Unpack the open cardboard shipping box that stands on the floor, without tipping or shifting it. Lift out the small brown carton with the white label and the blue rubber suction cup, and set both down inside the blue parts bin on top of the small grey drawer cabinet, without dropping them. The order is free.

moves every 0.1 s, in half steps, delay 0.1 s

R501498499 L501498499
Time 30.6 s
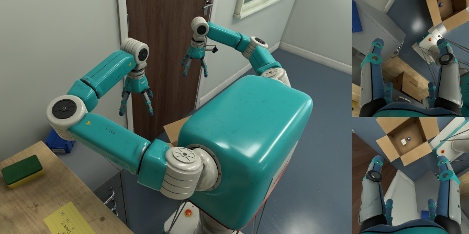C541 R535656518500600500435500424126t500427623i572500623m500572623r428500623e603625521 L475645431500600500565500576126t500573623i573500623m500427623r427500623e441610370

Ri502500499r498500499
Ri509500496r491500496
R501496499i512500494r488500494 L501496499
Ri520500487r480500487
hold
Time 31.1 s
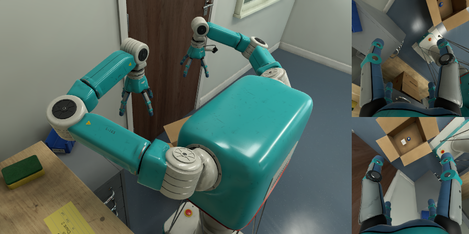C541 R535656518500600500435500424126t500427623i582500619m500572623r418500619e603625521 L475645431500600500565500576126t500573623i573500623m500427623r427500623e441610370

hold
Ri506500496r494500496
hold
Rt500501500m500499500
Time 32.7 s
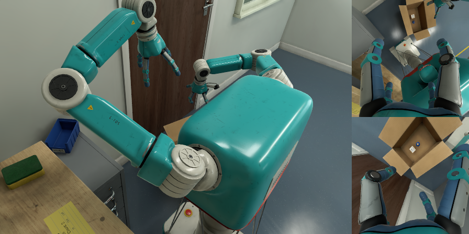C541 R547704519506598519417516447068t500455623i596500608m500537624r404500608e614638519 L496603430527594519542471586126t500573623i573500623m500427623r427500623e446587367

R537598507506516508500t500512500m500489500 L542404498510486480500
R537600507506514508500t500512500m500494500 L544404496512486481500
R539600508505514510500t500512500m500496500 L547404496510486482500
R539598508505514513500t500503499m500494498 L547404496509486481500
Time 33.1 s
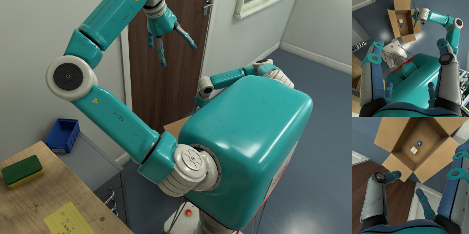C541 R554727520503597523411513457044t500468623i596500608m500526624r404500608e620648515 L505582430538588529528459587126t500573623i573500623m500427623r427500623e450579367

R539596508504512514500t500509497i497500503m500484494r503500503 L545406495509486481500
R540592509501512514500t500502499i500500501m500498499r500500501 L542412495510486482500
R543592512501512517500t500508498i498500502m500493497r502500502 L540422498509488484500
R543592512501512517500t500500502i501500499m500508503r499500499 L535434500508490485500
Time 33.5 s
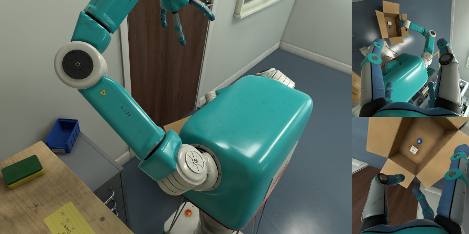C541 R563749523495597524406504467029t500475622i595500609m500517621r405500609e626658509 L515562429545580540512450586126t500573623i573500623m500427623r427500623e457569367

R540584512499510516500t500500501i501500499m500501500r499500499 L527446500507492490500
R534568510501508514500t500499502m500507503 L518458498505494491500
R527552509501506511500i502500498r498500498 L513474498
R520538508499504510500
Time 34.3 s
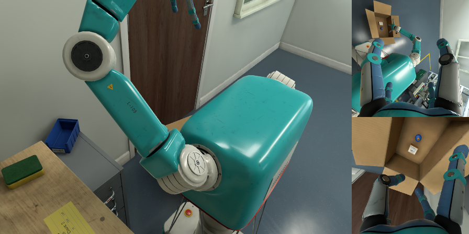C541 R573771526483595525404490475034t500476624i595500610m500524623r405500610e631668500 L520551429549574545503446584126t500573623i573500623m500427623r427500623e462564367

hold
hold
L501496499
R500494500 L501494499
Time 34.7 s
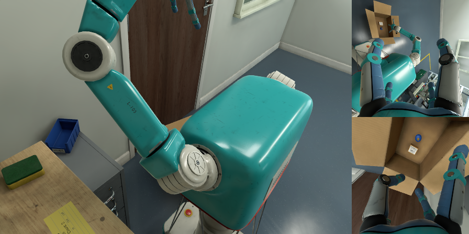C541 R573771526484596525404490475034t500476624i595500610m500524623r405500610e631668500 L520551429549574545503446584126t500573623i573500623m500427623r427500623e462564367

R500492500
R500494500
hold
hold
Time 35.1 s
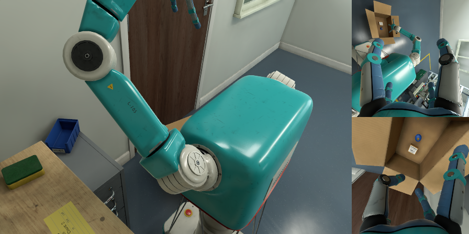C541 R573771526484596525404490475034t500476624i595500610m500524623r405500610e632668500 L520551429549574545503446584126t500573623i573500623m500427623r427500623e462564367

hold
R501500499 L501500501
R501508496e503512500 L500508503e500510500
R503516494e504522498 L499516501e499520501
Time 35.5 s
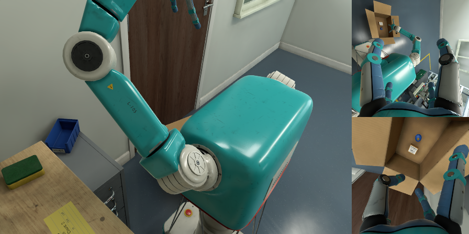C541 R573772526484595525404490475034t500476624i595500610m500524623r405500610e632669500 L520552430549574545504446584126t500573623i573500623m500427623r427500623e462564367

R503524497e506530500 L499522499e497528503
R501530501e503536500 L501530499e496536504
R501538499e501542499 L500538500e495542506
R501544499e499546499 L500544500e490544505
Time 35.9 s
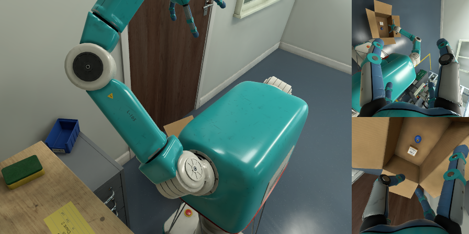C541 R573778526484596525404490475034t500476624i595500610m500524623r405500610e632675500 L520558430549574545503446584126t500573623i573500623m500427623r427500623e462570367

R501546499e497548497 L501546499e489546503
R500544500e499546499 L501542499e490544505
R500538500e500542500 L501538499499500499500e495542506
R500536500e501540501 L500536500e495542506
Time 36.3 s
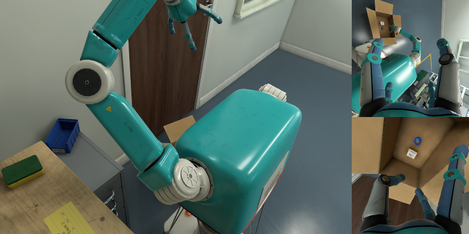C541 R574789525484596525404490475034t500476624i595500610m500524623r405500610e632685500 L520569430549574545503446584126t500573623i573500623m500427623r427500623e459580368

R501536499e501540501 L500536500e495542506
R501538499e501542501 L500538500e493542507
R501536499499502499500e500540503 L501536499e495540506
R501536499e500540503 L501536499e492542506
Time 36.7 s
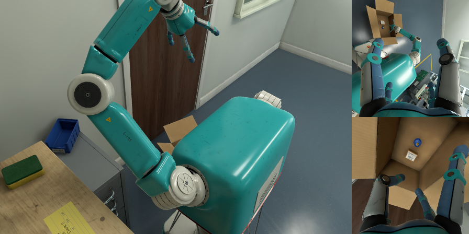C541 R574798525484596524404490475034t500476624i595500610m500524623r405500610e632694500 L519578431550574545503447585126t500573623i573500623m500427623r427500623e458589370

R500534500500500500500e500540503 L501536499e493540507
R501536501e503538503 L500536500e493540507
R501534501e503538503 L500534500e495540506
R501538499e501540501 L500538500e492542506
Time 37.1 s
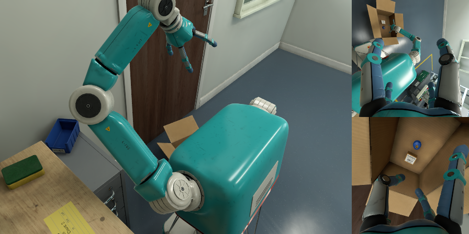C541 R574808525484596524404490475034t500476624i595500610m500524623r405500610e632705501 L519588431550574545503447585126t500573623i573500623m500427623r427500623e456600372

R501538499e500540503 L501538499e490542508
R500536500e500540503 L501536499e493540507
R500534500e502538504 L501534499e495540509
R501538499e500540503 L501536499e492542509
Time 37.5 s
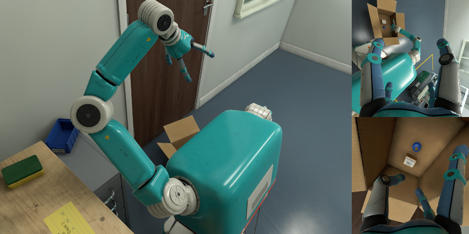C541 R574816525484596524404490475034t500476624i595500610m500524623r405500610e632712501 L519596431550574545503447585126t500573623i573500623m500427623r427500623e455607373

R500536500e500540503 L501536499e492540509
R499534499e500538503 L501534499e493540507
R501536499e501540501 L501536499e492540509
R500536500e501540501 L500536500e492540509
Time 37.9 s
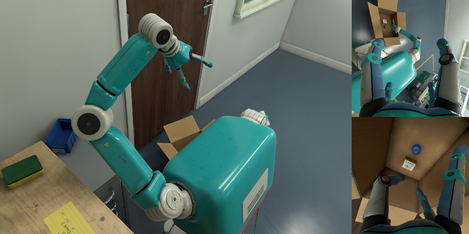C541 R574825525484596524404490475034t500476624i595500610m500524623r405500610e632720502 L519604431550574545503447585126t500573623i573500623m500427623r427500623e454616375

R500536500e500540503 L501536499e492540509
R500536500e500538503 L501536499e492540509
R500534500e500538503 L503536500e493540510
R500532500e502536504 L503534500e493538510
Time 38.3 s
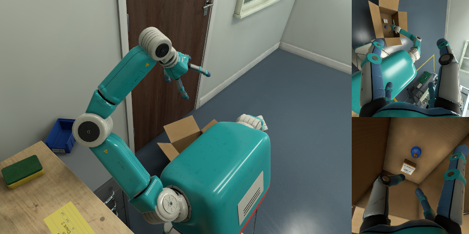C541 R574833525484596524404490475034t500476624i595500610m500524623r405500610e632729502 L519613431550574545503447585126t500573623i573500623m500427623r427500623e452625377

R501534499e500538503 L503534497e493538510
R500534500e500538503 L503534497e492538509
R500534500e500538503 L503534497e493538510
R499532501e502536504 L503532497e493538510
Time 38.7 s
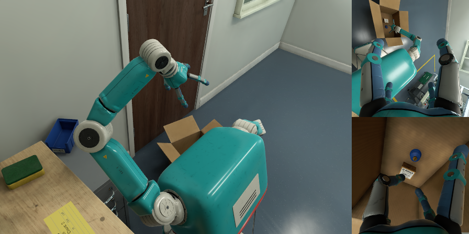C541 R574842525484596524404490475034t500476624i595500610m500524623r405500610e632738503 L519622431550574545503447585126t500573623i573500623m500427623r427500623e450633379

R499534501e500538503 L503532497e495538512
R499532501e503536503 L504532498e496536510
R499524501501500501500e504532504 L506526497e499534510
R499516501e504524504 L504518496501500501500e500526508
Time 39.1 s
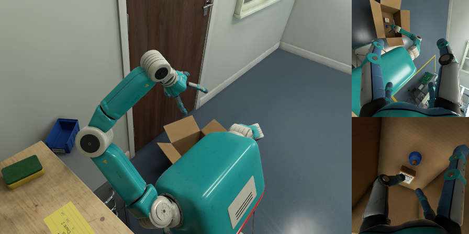C541 R574850525484596524404490475034t500476624i595500610m500524623r405500610e633748504 L520630430550574545503447585126t500573623i573500623m500427623r427500623e449643382

R499510501e503518503 L504510496e502516504
R499504501 L504504496
R500500500
R499498501501500501500
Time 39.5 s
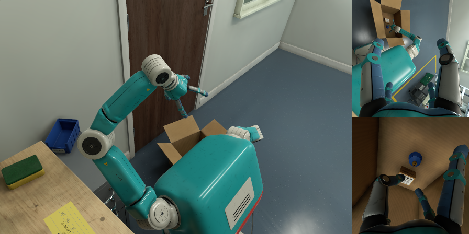C541 R573851526484596525404490475034t500476624i595500610m500524623r405500610e633750505 L520632430549574546503446584126t500573623i573500623m500427623r427500623e450645383

hold
L500498500
L501498499
R500508497500498500500
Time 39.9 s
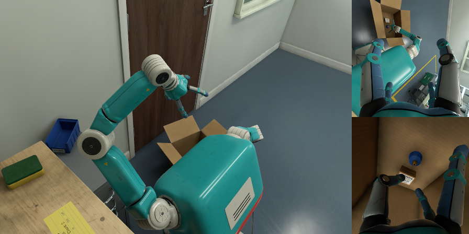C541 R573852526483595525404490475034t500476624i595500610m500524623r405500610e633750504 L520632430549574546503446584126t500573623i573500623m500427623r427500623e450645383

R497524497500496500500
R496542499500494500500
R496552499500492500500
R497554500500494500500
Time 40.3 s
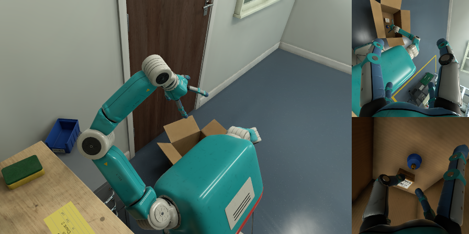C541 R572859526483595524405490472034t500476624i595500610m500524623r405500610e631753503 L520632430549574545503446584126t500573623i573500623m500427623r427500623e450645383

R499552499
R499546499
R501540499
R501530499
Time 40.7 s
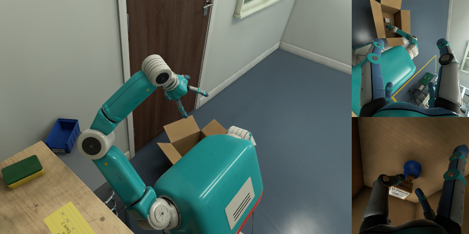C541 R572870526482595524405490470034t500476624i595500610m500524623r405500610e625761500 L520632430549574546503446584126t500573623i573500623m500427623r427500623e450645383

R500522500
R500512500
hold
hold
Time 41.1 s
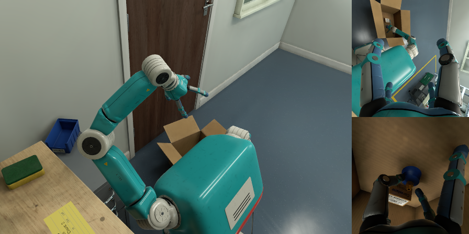C541 R572875525482595524405490470034t500476624i595500610m500524623r405500610e621765498 L520632430549574545503446584126t500573623i573500623m500427623r427500623e450645383

R504498498t500503499m500499500
R507498498t500506499m500495500
Rt500506500
Rm500495500
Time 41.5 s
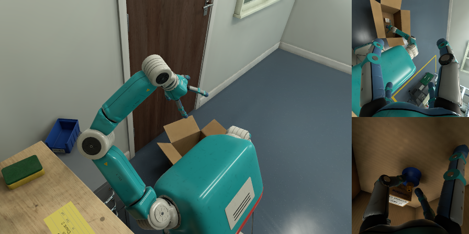C541 R573875525482595524405490470026t500481623i595500610m500521623r405500610e622764498 L520632430549574545503446584126t500573623i573500623m500427623r427500623e450645383

Rt500504500m500495500
Rt500505500m500495500
Rt500500499m500495500
Rt500501499m500499499
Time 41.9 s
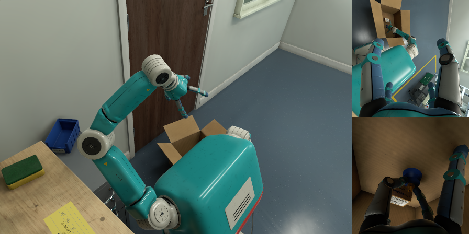C541 R573875525482595524405490470019t500484624i595500610m500517624r405500610e622764498 L520632430549574545503446584126t500573623i573500623m500427623r427500623e450645383

Rt500505498i501500499m500494497r499500499
Rt500508497i498500501m500490495r502500501
Rt500509496i495500504m500487494r505500504
R501500499i494500505r506500505
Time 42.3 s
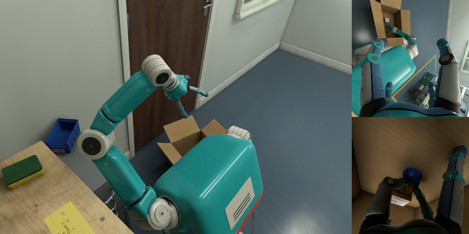C541 R573875525482595524405490470015t500487622i592500612m500515623r408500612e622764498 L520632430549574545503446584126t500573623i573500623m500427623r427500623e450645383

Rt500507497i496500503m500488494r504500503
Ri497500502r503500502
hold
Ri498500501r502500501
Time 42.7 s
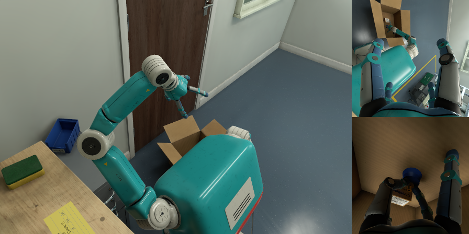C541 R573874525482595524405490470012t500489621i586500617m500514622r414500617e622764498 L520632430549574545503446584126t500573623i573500623m500427623r427500623e450645383

R501492499i497500502r503500502
R503478500
R501458501t500507497i497500502r503500502
R497440503t500504498i499500501m500493497r501500501
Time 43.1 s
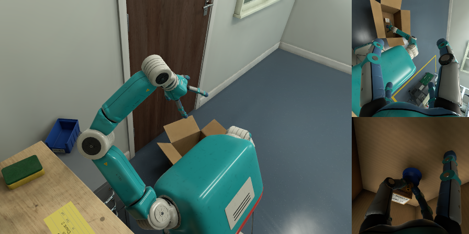C541 R573870525482595524405490470011t500488622i583500619m500513622r417500619e625761500 L520632430549574545503446584126t500573623i573500623m500427623r427500623e450645383

R499426501t500502499i501500499m500497499r499500499
R500412500i504500497r496500498
R501404499t500503499i505500497m500496498r495500497
R497402500t500504498m500494497
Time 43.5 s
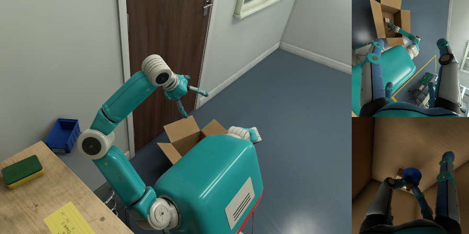C541 R573854526482595524405490470012t500488622i582500619m500513622r417500619e631753503 L520632430549574545503446584126t500573623i573500623m500427623r427500623e450645383

R497408500t500505497i504500497m500493496r497500498
R500420500t500506497i502500499m500492496
R503436500t500506497i501500500m500490495r502500501
R500452500m500492496
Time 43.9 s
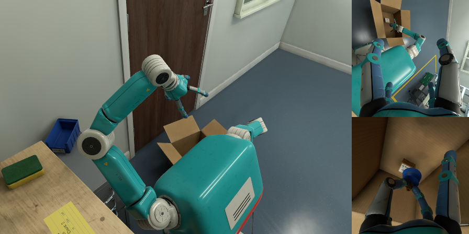C541 R573836526482595524405490470011t500489622i585500618m500513622r413500616e637739509 L520632430549574545503446584126t500573623i573500623m500427623r427500623e450645383

R500468500t500502499m500496498
Ri502500498m500497499r501500501
Ri504500497
Rr500500499
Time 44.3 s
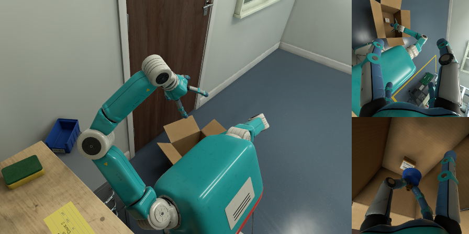C541 R573831525482595524405490470012t500488622i584500618m500513622r415500617e638733511 L520632430549574545503446584126t500573623i573500623m500427623r427500623e450645383

R500496500500498500500m500496498r496500497
hold
R500498500
Re492494509
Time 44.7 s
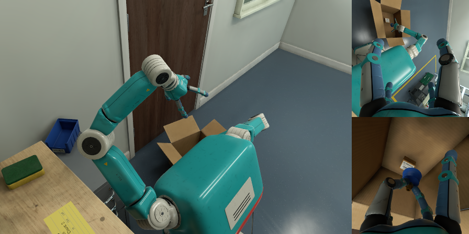C541 R573831526482595524405490469012t500488622i585500617m500513622r414500617e638733511 L520632430549574545503446584126t500573623i573500623m500427623r427500623e450645383

Re483480522
Re476474529
Re474476528
Re473476527
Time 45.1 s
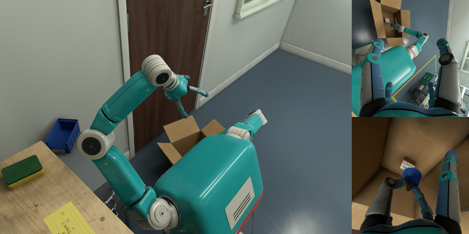C541 R573831526482595524405490469012t500488622i586500617m500513622r413500616e635729515 L520632430549574545503446584126t500573623i573500623m500427623r427500623e450645383

Re473478524
R500496500e474478523
Re474482520
Re475484518
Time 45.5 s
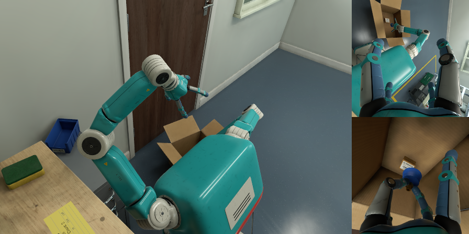C541 R573831526482595524405490469012t500488622i586500617m500513622r413500616e628723521 L520632430549574545503446584126t500573623i573500623m500427623r427500623e450645383

R501488499e481480515
R501470499
R499446499
R496428496499498499500
